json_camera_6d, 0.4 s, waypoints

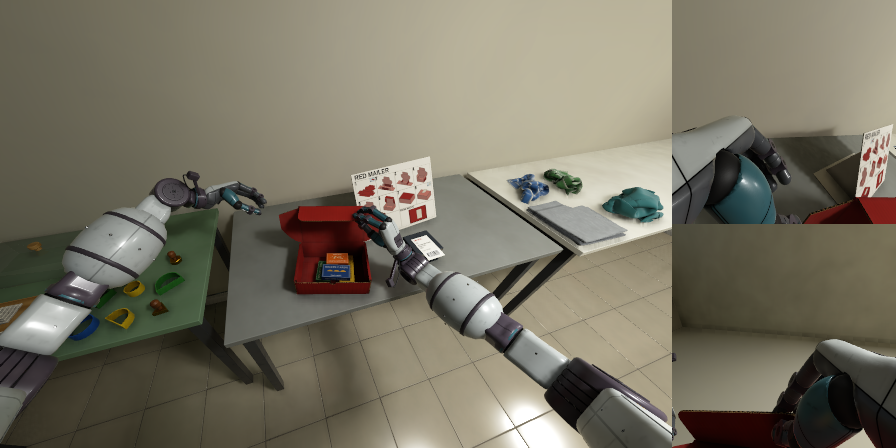R 77 -19 748, -78 -46 42, 0 -67 -74, 0, tips 21 48 153, 29 69 156, 5 69 154. L -271 -63 784, 82 45 36, 1 60 -80, 37, tips 21 -30 153, 30 -87 154, 6 -88 155. Base. Head 0 42. Camera 1518, 0 -74 -67
{"right": {"position": [0.077, -0.019, 0.748], "rotation": [-0.625, 0.574, -0.529, 0.005, -0.675, -0.738], "gripper": 0.000, "thumb": [0.021, 0.048, 0.153], "index": [0.029, 0.069, 0.156], "middle": [0.005, 0.069, 0.154]}, "left": {"position": [-0.271, -0.063, 0.784], "rotation": [0.573, -0.659, -0.488, 0.015, 0.603, -0.797], "gripper": 0.037, "thumb": [0.021, -0.030, 0.153], "index": [0.030, -0.087, 0.154], "middle": [0.006, -0.088, 0.155]}, "base": [0.000, 0.000, 0.000], "head": [-0.002, 0.735]}

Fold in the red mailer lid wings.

{"right": {"position": [0.078, -0.031, 0.739], "rotation": [-0.629, 0.411, -0.660, -0.001, -0.849, -0.528], "gripper": 0.007, "thumb": [0.021, 0.043, 0.153], "index": [0.029, 0.075, 0.155], "middle": [0.005, 0.075, 0.155]}, "left": {"position": [-0.272, -0.062, 0.784], "rotation": [0.573, -0.659, -0.487, 0.015, 0.603, -0.798], "gripper": 0.035, "thumb": [0.021, -0.031, 0.153], "index": [0.030, -0.084, 0.154], "middle": [0.006, -0.087, 0.154]}, "base": [0.000, 0.000, 0.000], "head": [-0.002, 0.735]}
